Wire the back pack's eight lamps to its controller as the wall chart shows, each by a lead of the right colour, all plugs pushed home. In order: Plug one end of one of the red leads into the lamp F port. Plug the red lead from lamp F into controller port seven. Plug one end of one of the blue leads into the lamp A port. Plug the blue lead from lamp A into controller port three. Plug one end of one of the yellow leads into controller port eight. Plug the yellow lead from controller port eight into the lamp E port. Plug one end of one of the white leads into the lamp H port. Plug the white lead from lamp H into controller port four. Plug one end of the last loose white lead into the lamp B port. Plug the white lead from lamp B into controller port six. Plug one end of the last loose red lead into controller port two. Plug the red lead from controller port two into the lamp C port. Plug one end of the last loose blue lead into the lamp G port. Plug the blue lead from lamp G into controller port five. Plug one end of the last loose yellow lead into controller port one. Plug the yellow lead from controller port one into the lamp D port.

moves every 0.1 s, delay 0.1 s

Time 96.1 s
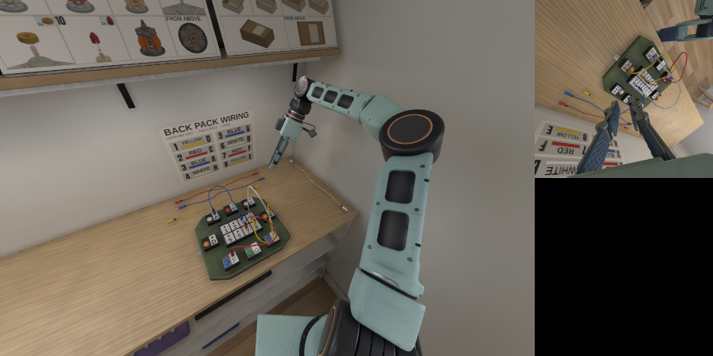C542 R505608394463592484488478403021e567540323 E502542

R511497508495528493500
R511499509495528494500
R509500508495528494500
R508501508495529494500
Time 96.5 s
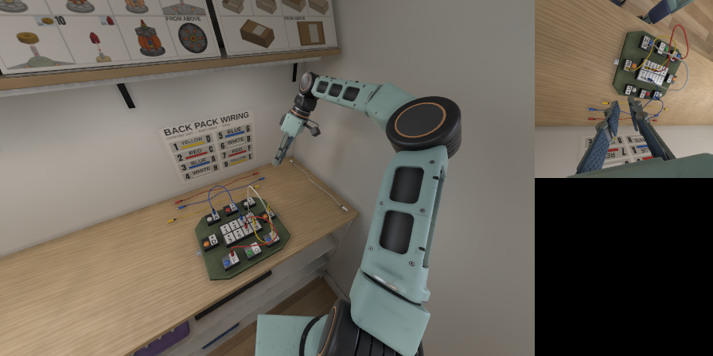C542 R511607398468594492447475419021e565535319 E502542

R507501509494528495500e494495498
R507503510493528496500
R507505510493528496500
R505505510494528497500
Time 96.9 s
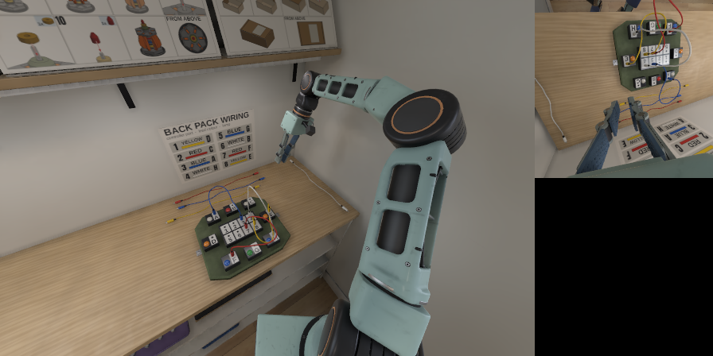C542 R515609402472596495414473457021e561533319 E502542

R504505509494526498500
R504503506496517499500
hold
R500500500
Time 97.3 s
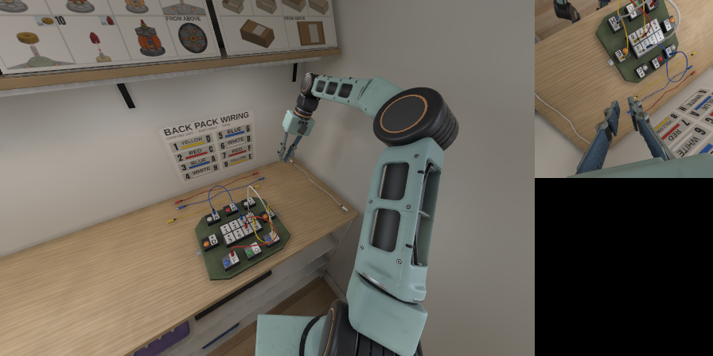C542 R517610405473596497406473481021e559533320 E502542

hold
R500501501500502500500
R502503505497512499500
R505504510494523499500
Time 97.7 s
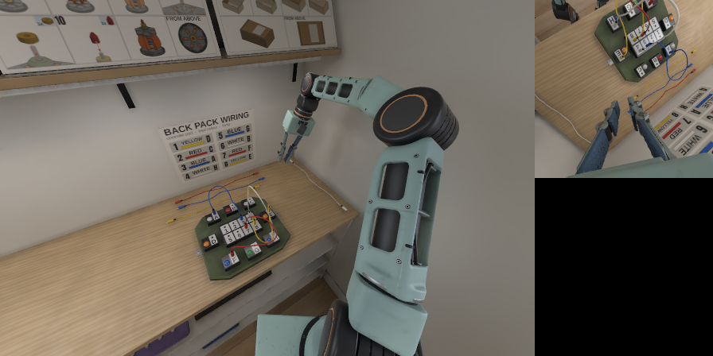C542 R518611406473596497404473489021e559533320 E502542

R505506513492528500500
R505507513492528501500
R505508513493528501500
R506508514493529502500e500509507
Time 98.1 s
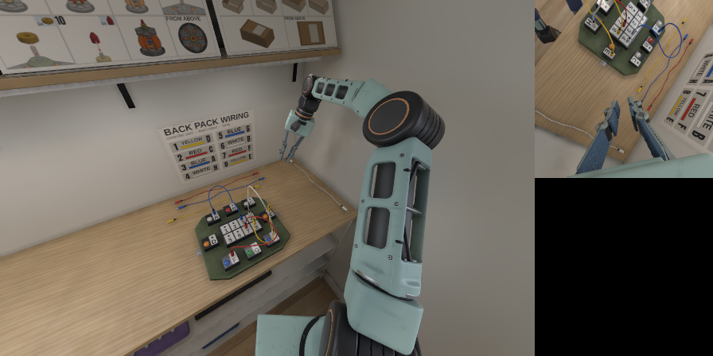C542 R521614410471596497409474532021e556536324 E502542

R506508514493529503500e502510507
R506508515493528504500
R505508515494528504500
R507509516494528505500
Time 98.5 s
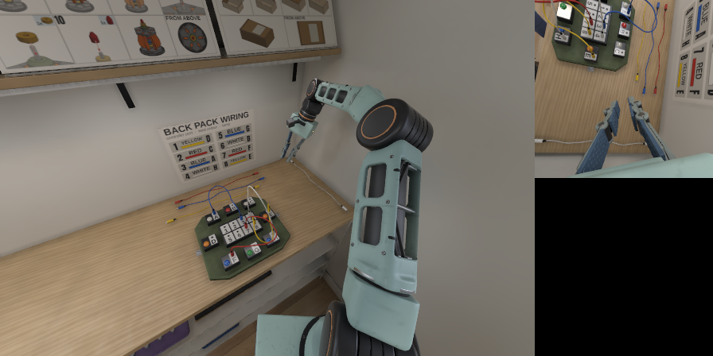C542 R523617415466594500429475566021e556540327 E502542

R508510517494528506500
R508510517495529506500
R507510517495529507500
R508509517496528508500
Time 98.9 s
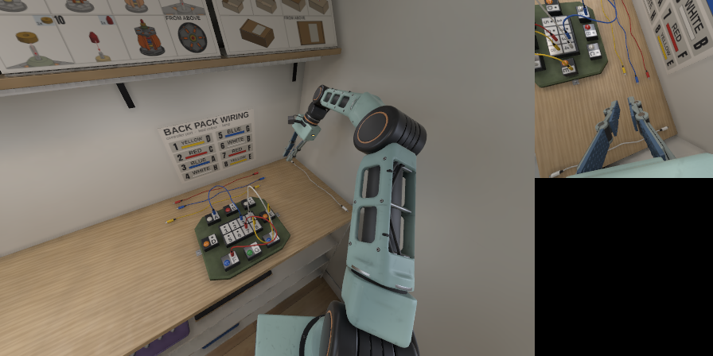C542 R526621423459591509471478593021e558543328 E502542

R510512518497527508500
R510513518498527509500
R510512519498528510500
R511513519499529510500e512499495
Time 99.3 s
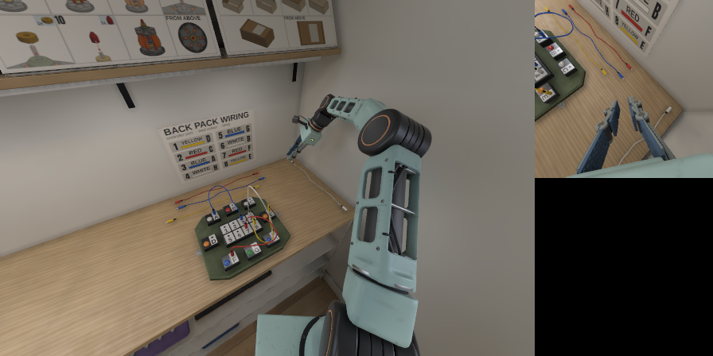C542 R529626429454586521509481598021e561544328 E502542

R512515520500528510500
R513516520501528511500
R514517521502528512500
R515519522503527512500
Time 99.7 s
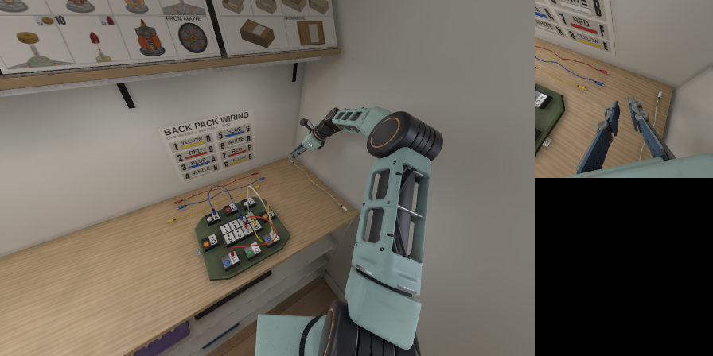C542 R534634440454577544556487582021e566545326 E502542

R516523524504527512500
R516527526505526512500
R515532528507525511500
R513535528507523510500
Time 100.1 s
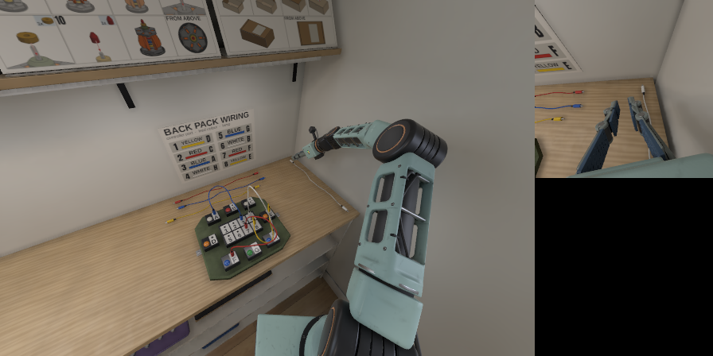C542 R540643450461567563582495557021e572553328 E502542

R510535524506519508500
R507528519505513505500
R503519512503507502500
R500510507502503501500
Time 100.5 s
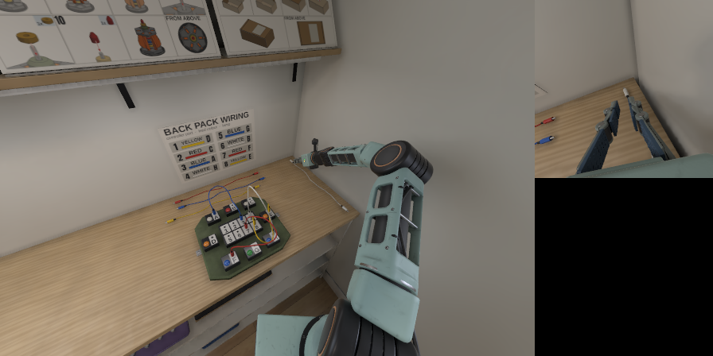C542 R544657460472558576594501534021e576567332 E502542

R498504502
hold
hold
hold
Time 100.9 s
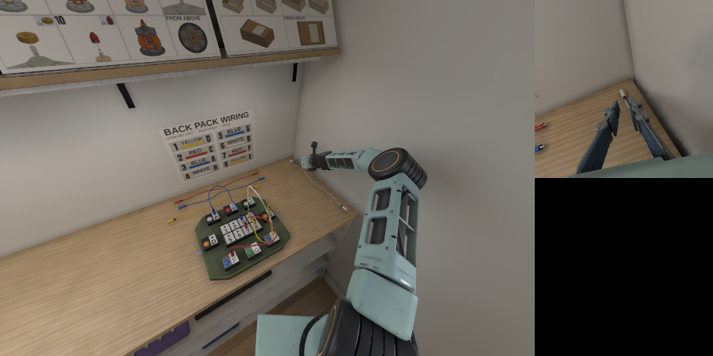C542 R544658461472557577594501534021e576569332 E502542

hold
R498501505
R496503510
R493507517
R492509523
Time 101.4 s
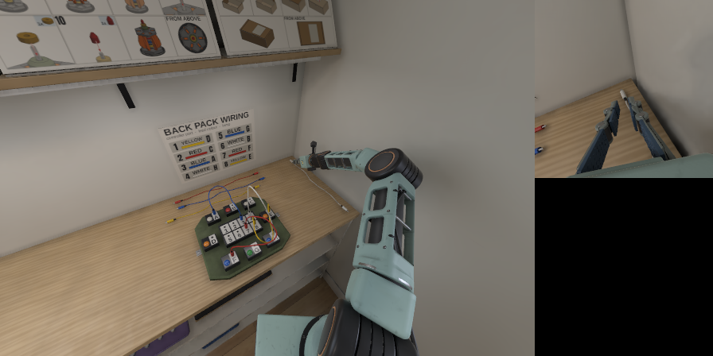C542 R543659464472557577594501534021e572571335 E502542

R492511524
R492511522
R494511516500500499500
R496510510
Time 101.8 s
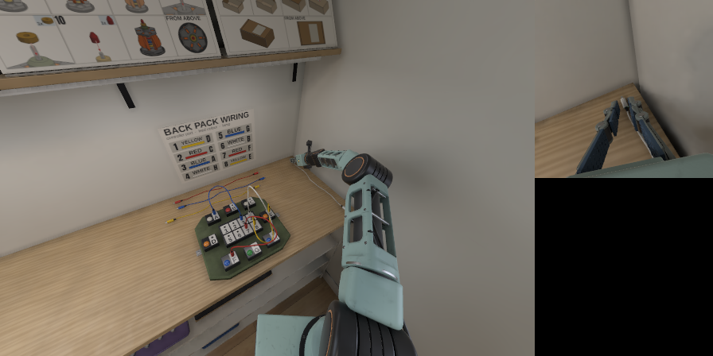C542 R539664474471558576594501534021e561581341 E502542

R498508505501500500500
R500506503
R500504501
hold
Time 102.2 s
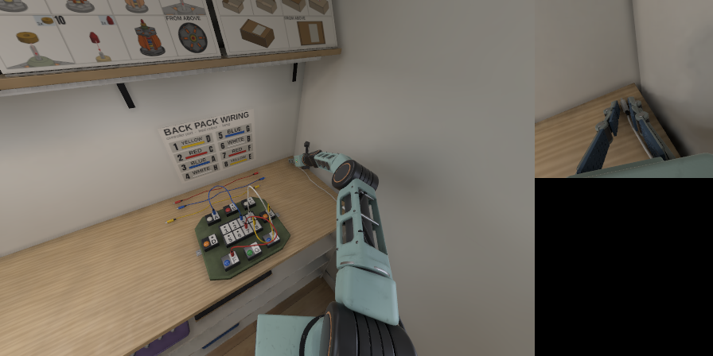C542 R539667476471557577594501534021e560585342 E502542

hold
R501499500500500500479
hold
hold
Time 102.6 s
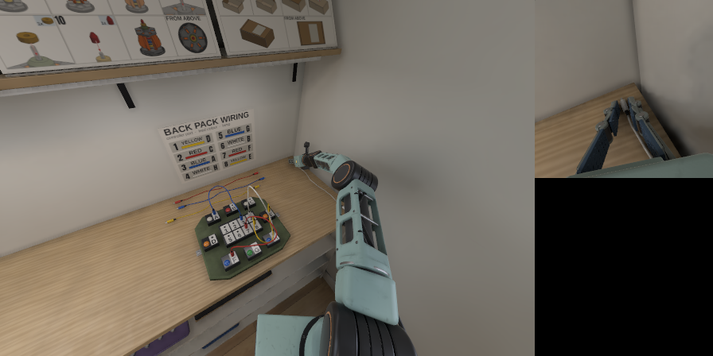C542 R539667476471557577594501534015e560585342 E502542

hold
hold
hold
R499496500
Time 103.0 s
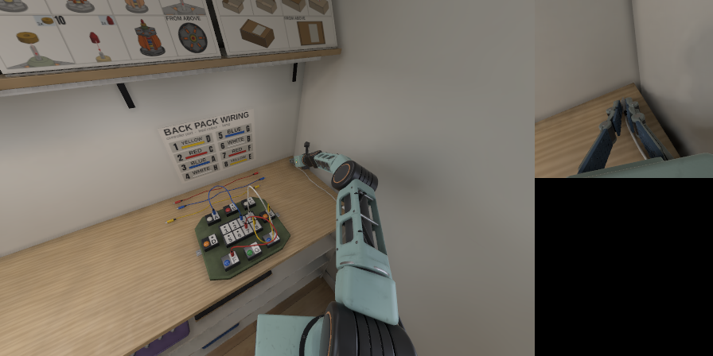C542 R539667476471557577594501534011e560585342 E502542

R499490499500499500500
R496480495498496498500
R492471489496490495500
R485464481495483492500e497466495
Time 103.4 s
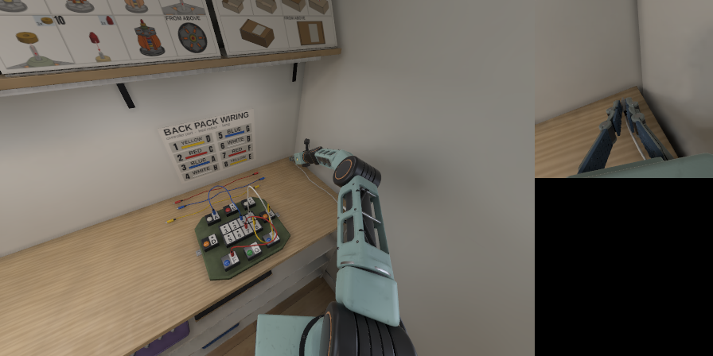C542 R537659473468560573591498541011e559577341 E502542

R480463474494478490500
R479469470493474488500
R477476469494473487500
R477482470495472487500
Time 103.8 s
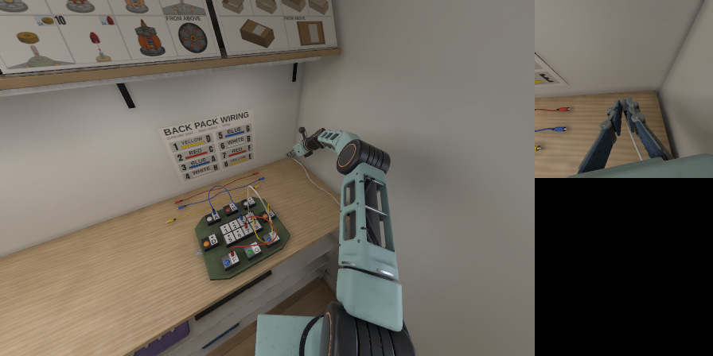C542 R528646461457572554570489571011e557564339 E502542

R479485471496472487500
R479487472498472488500
R480490472499472488500
R481491472500472488500
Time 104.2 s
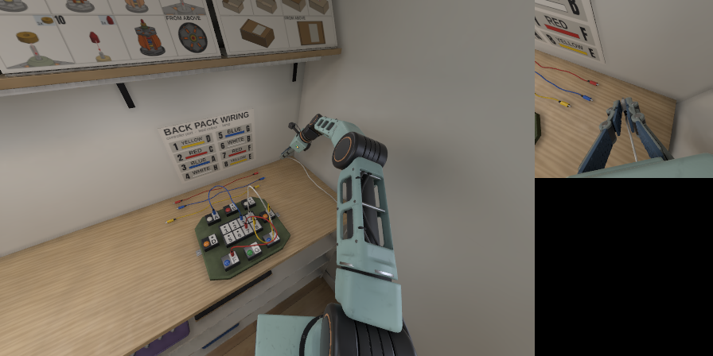C542 R520640448453582533533481593011e552560339 E502542

R481492473500472489500
R482493474501473490500
R483493477502473490500
R483493477502472490500
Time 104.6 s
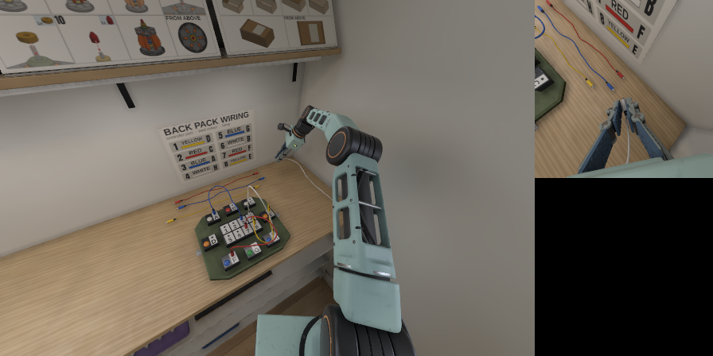C542 R513637437457589517490477597011e547556338 E502542

R483495478502472491500
R484495479503473491500
R484494479504473492500
R484494480505472492500
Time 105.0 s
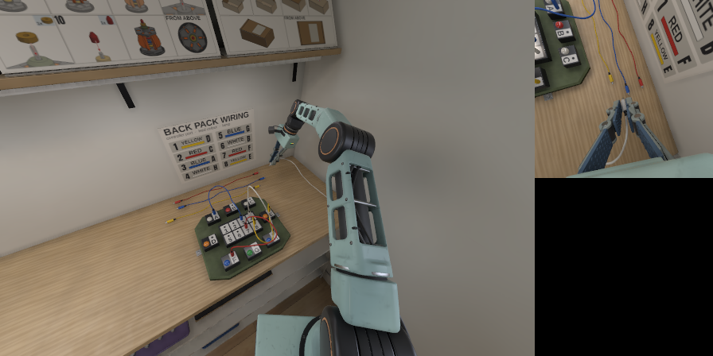C542 R507634428465594505449477582011e542552337 E502542

R486495482505472493500e494491496
R487496482505472493500
R488496483506473494500
R486496483506472495500
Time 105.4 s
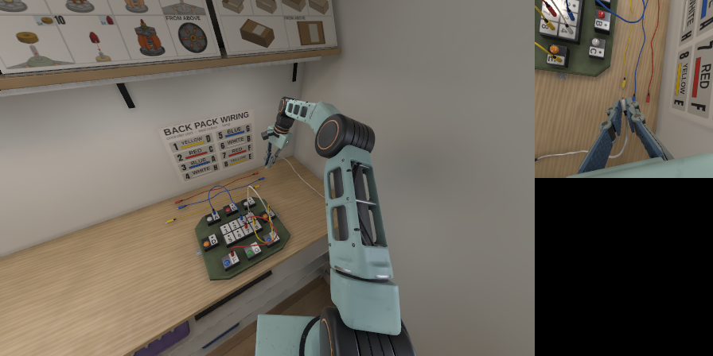C542 R501632421474597501417478551011e539547334 E502542

R487496484506472495500
R487496485507472496500
R488496486507474497500
R493498491504484498500
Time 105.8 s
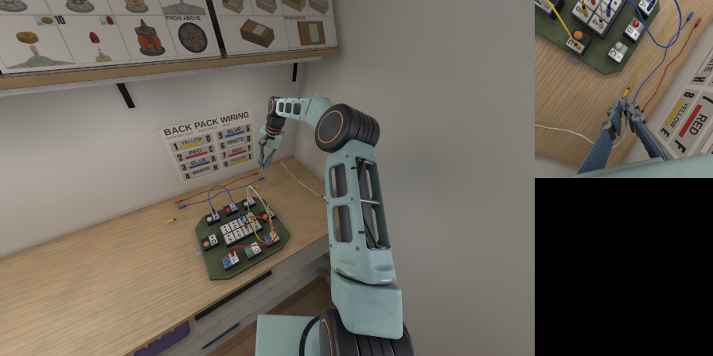C542 R495630415480598502403480511011e538541331 E502542

hold
hold
R500500500500500501500
hold
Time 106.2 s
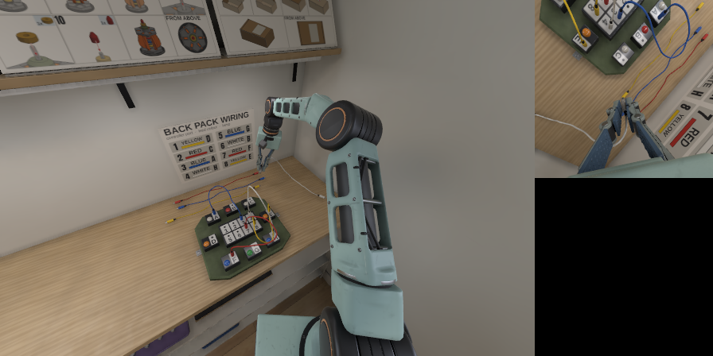C542 R494630415481598502402481506011e538540330 E502542

hold
R496499494504488499500
R491498488507476499500
R488496486509472499500
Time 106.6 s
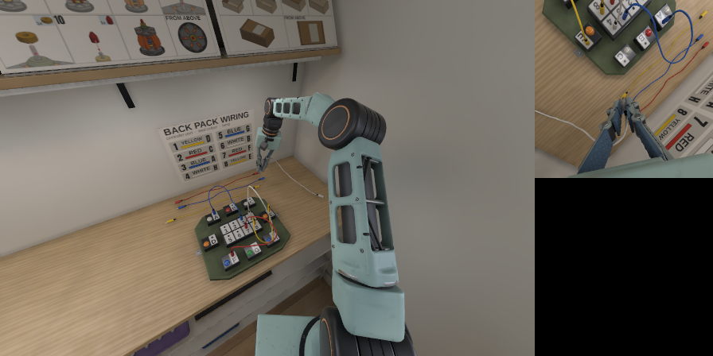C542 R492630412481598504403481488011e539538328 E502542

R489497487508472500500e510492493
R489498488508471501500e513495494
R489498488508471502500e514496495
R489498489508472503500
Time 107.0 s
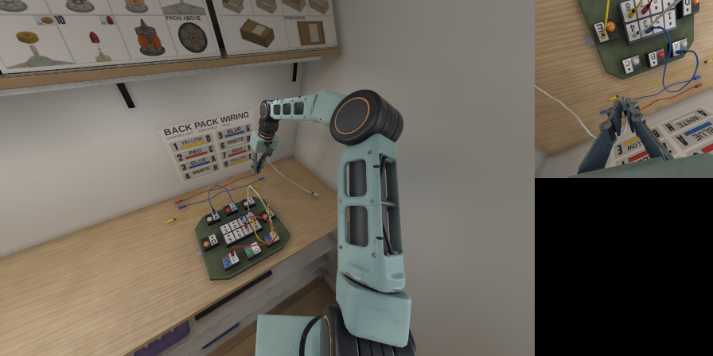C542 R486628407477597507418485445011e544534325 E502542

R489498489507472504500
R489499490507471505500
R488500490506471505500
R487501490506471506500
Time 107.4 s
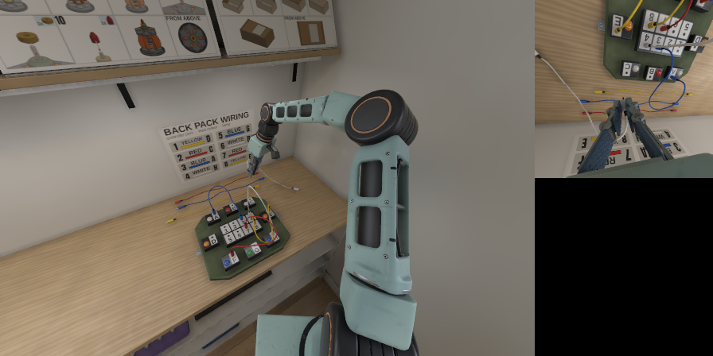C542 R480628403468595506449489415011e550536325 E502542

R487502490505471507500
R487503490504471508500
R486504490504470508500
R486507489503470508500
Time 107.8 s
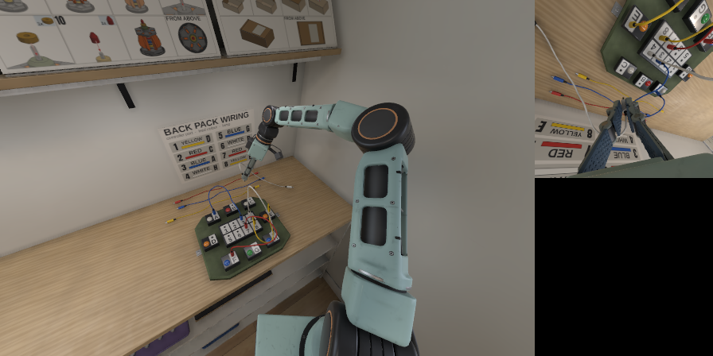C542 R472629397457590494498493400011e556544330 E502542

R486510488502471508500
R485514487501472508500e497536519
R483517486500472508500
R483523485499474508500
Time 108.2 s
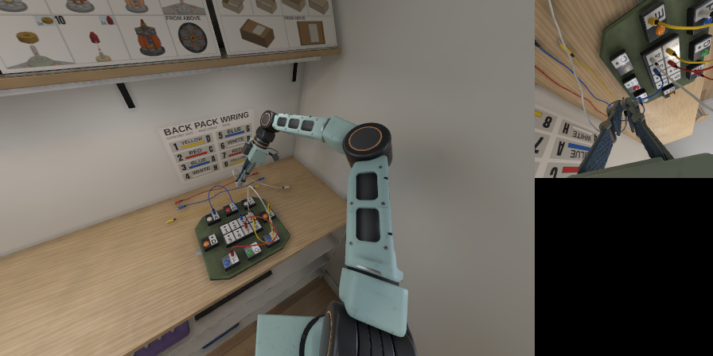C542 R465635390452584475541496409011e554559338 E502542

R485527485499477507500
R488526488499482506500
R490523491499487504500
R494519495500493501500
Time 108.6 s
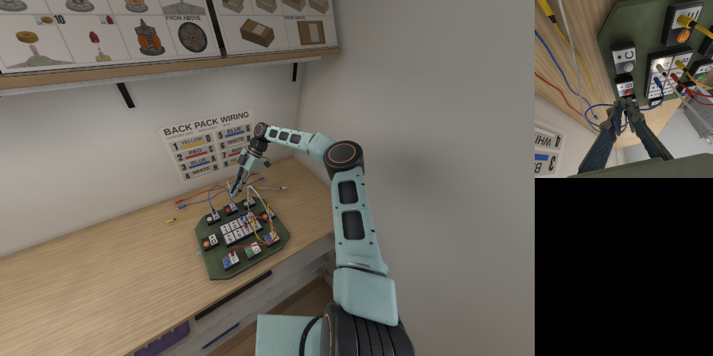C542 R460644385453580463561499421011e547572343 E502542

R499515498
R501510500500500500500
R501507500
hold
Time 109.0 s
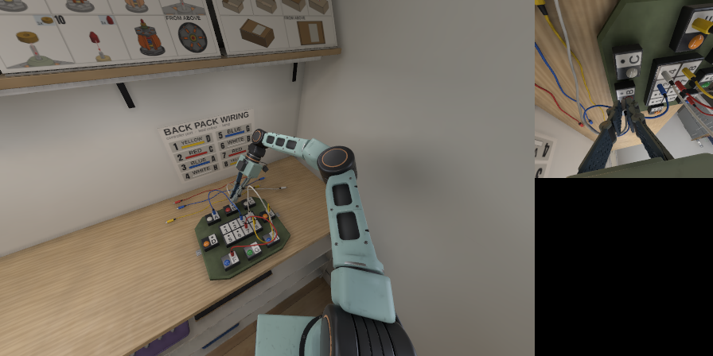C542 R460649384454580462562499422011e546575344 E502542

R500501500
hold
hold
R500502500501500500500
R500505500502500501500
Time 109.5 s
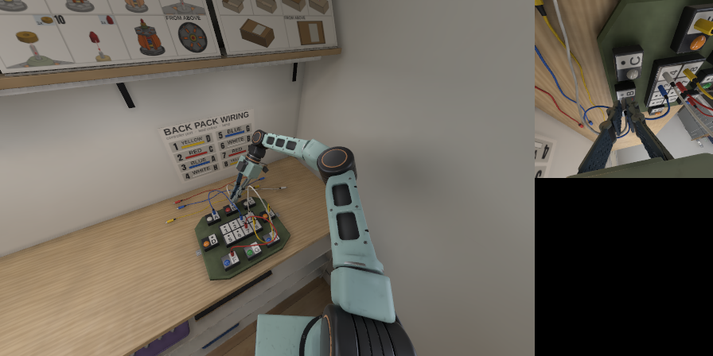C542 R460650384454580462562499422011e546575344 E502542

R501508500
R500510500
R500511499
R500513499
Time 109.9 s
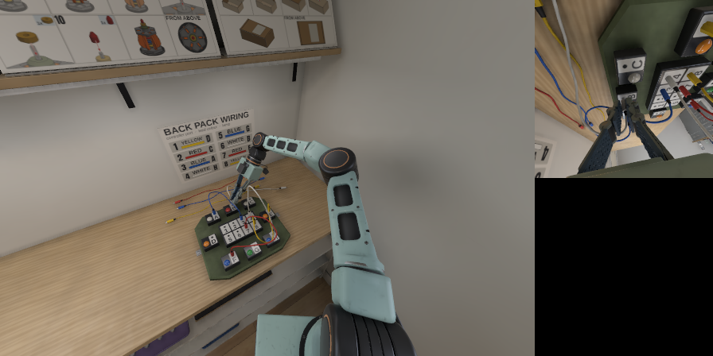C542 R460652384453580463562501422011e547576344 E502542

hold
hold
R500505500
R500502500
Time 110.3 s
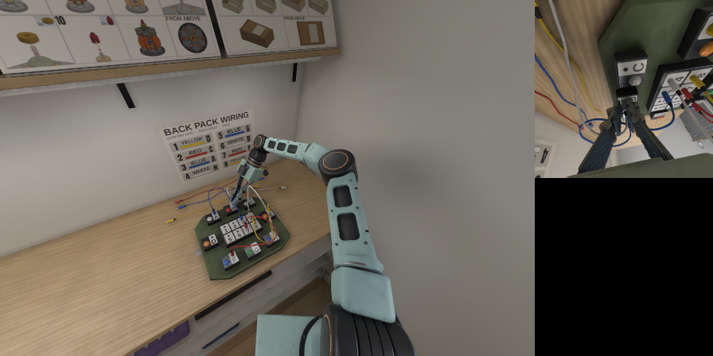C542 R460654384452580463562501422011e547577344 E502542

hold
hold
R500500500
R500499500
hold
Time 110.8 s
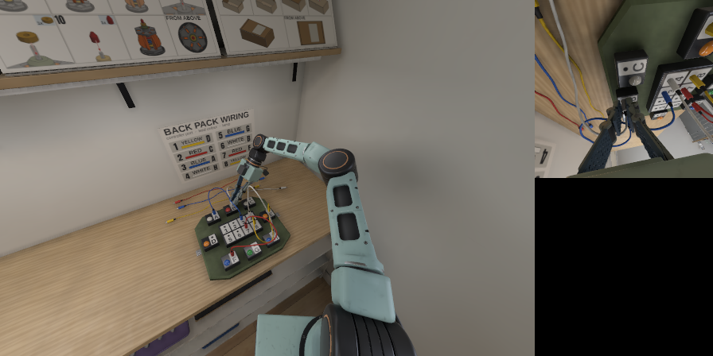C542 R460654384453580463562501422011e548576344 E502542

hold
R500501500
R500503500500500500515
R500503500500500500510
hold
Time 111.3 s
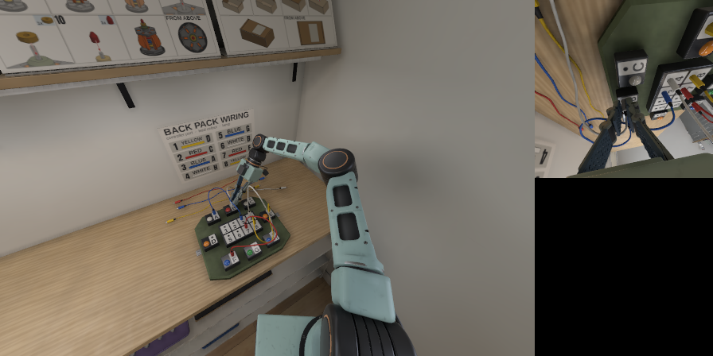C542 R460654384453580463562501422016e547577344 E502542

hold
R501499500
R502493501
R504486503
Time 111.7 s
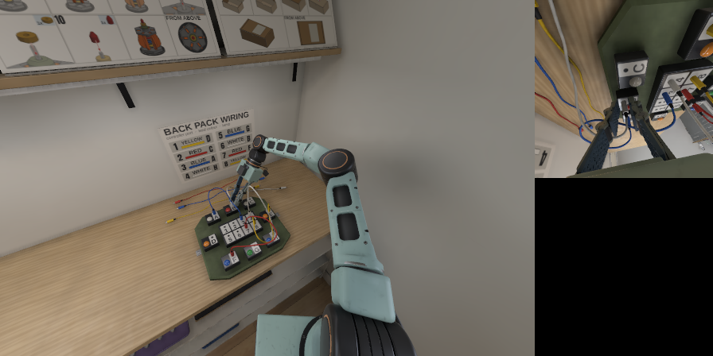C542 R460654384453580463562501422021e548576344 E502542

R508478506500500499500
R514472509
R521466510499499498500
R528461511498499497500
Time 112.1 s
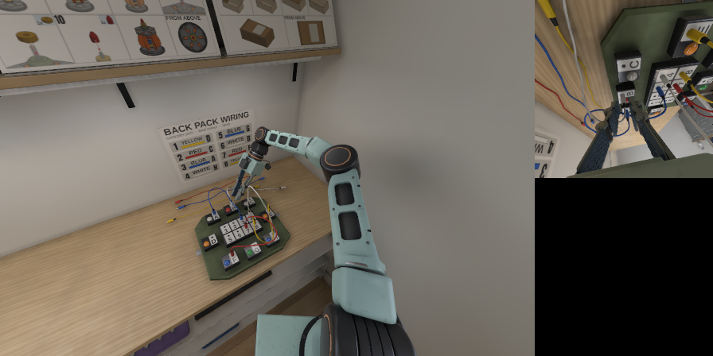C542 R466642388455581463563499422021e548571343 E502542

R534460511498500495500e501487496
R540462510499500494500
R545466509500500495500
R547470509501501495500
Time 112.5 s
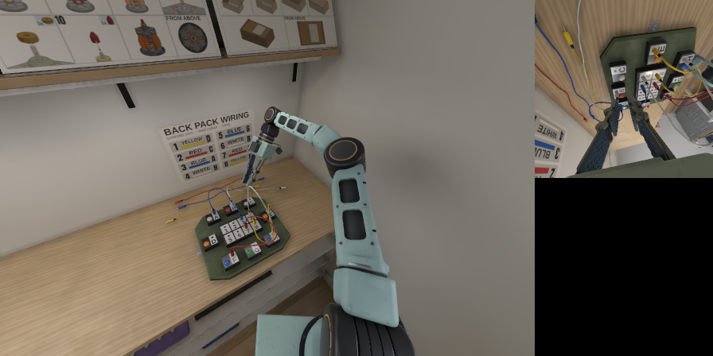C542 R481627392460583462562494422021e550564341 E502542

R549476511503504495500
R548483515506505494500
R546492519508506492500
R539501522510507490500
